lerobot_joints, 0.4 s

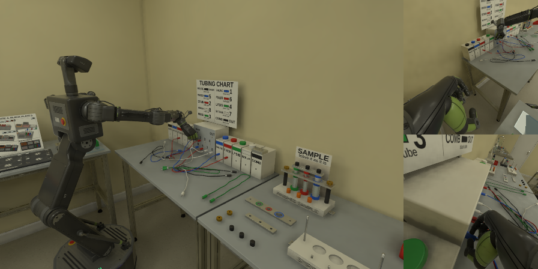R joints 78 33 -88 55 46 -88 140, 649 -390 943, 39 -3 -92, -26 -96 -8, 2, tips 17 34 106, 18 57 109, 6 45 62, -10 43 55, -22 42 50. L joints 67 82 -63 90 126 -72 -24, 423 377 1069, -25 -36 -90, -82 57 0, 17, tips 17 -25 106, 17 -70 108, 6 -43 74, -10 -41 66, -21 -39 60. Torso joints 472. Base. Camera -568 -1357 1445, 77 57 -28, 59 -81 -1
{"right_j1.pos": 78.2, "right_j2.pos": 32.8, "right_j3.pos": -87.5, "right_j4.pos": 55.1, "right_j5.pos": 46.3, "right_j6.pos": -88.0, "right_j7.pos": 139.9, "right_grip.pos": 2, "right_thumb_x.pos": 16.6, "right_thumb_y.pos": 34.3, "right_thumb_z.pos": 106.3, "right_index_x.pos": 18.3, "right_index_y.pos": 57.4, "right_index_z.pos": 108.7, "right_middle_x.pos": 6.3, "right_middle_y.pos": 45.2, "right_middle_z.pos": 62.2, "right_ring_x.pos": -9.9, "right_ring_y.pos": 42.6, "right_ring_z.pos": 55.4, "right_little_x.pos": -22.1, "right_little_y.pos": 41.5, "right_little_z.pos": 50.3, "left_j1.pos": 67.4, "left_j2.pos": 82.3, "left_j3.pos": -62.7, "left_j4.pos": 89.8, "left_j5.pos": 125.6, "left_j6.pos": -72.2, "left_j7.pos": -24.2, "left_grip.pos": 17, "left_thumb_x.pos": 16.9, "left_thumb_y.pos": -24.7, "left_thumb_z.pos": 106.3, "left_index_x.pos": 17.3, "left_index_y.pos": -69.5, "left_index_z.pos": 107.5, "left_middle_x.pos": 6.0, "left_middle_y.pos": -43.4, "left_middle_z.pos": 74.1, "left_ring_x.pos": -9.6, "left_ring_y.pos": -40.5, "left_ring_z.pos": 66.1, "left_little_x.pos": -21.3, "left_little_y.pos": -38.9, "left_little_z.pos": 59.7, "t1.pos": 471.7, "forward.pos": 0.0, "left.pos": 0.0, "turn_left.pos": 0.0}

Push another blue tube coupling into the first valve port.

{"right_j1.pos": 78.4, "right_j2.pos": 32.9, "right_j3.pos": -87.4, "right_j4.pos": 55.2, "right_j5.pos": 46.3, "right_j6.pos": -88.1, "right_j7.pos": 139.8, "right_grip.pos": 20, "right_thumb_x.pos": 16.6, "right_thumb_y.pos": 22.9, "right_thumb_z.pos": 107.0, "right_index_x.pos": 17.0, "right_index_y.pos": 71.1, "right_index_z.pos": 107.6, "right_middle_x.pos": 6.3, "right_middle_y.pos": 43.7, "right_middle_z.pos": 68.2, "right_ring_x.pos": -9.9, "right_ring_y.pos": 41.7, "right_ring_z.pos": 59.4, "right_little_x.pos": -21.1, "right_little_y.pos": 39.5, "right_little_z.pos": 53.8, "left_j1.pos": 67.4, "left_j2.pos": 82.3, "left_j3.pos": -62.7, "left_j4.pos": 89.9, "left_j5.pos": 125.6, "left_j6.pos": -72.2, "left_j7.pos": -24.2, "left_grip.pos": 18, "left_thumb_x.pos": 16.9, "left_thumb_y.pos": -24.2, "left_thumb_z.pos": 106.7, "left_index_x.pos": 17.3, "left_index_y.pos": -69.5, "left_index_z.pos": 107.6, "left_middle_x.pos": 5.8, "left_middle_y.pos": -43.2, "left_middle_z.pos": 74.0, "left_ring_x.pos": -9.6, "left_ring_y.pos": -40.6, "left_ring_z.pos": 66.1, "left_little_x.pos": -21.1, "left_little_y.pos": -38.8, "left_little_z.pos": 60.2, "t1.pos": 471.7, "forward.pos": 0.0, "left.pos": 0.0, "turn_left.pos": 0.0}
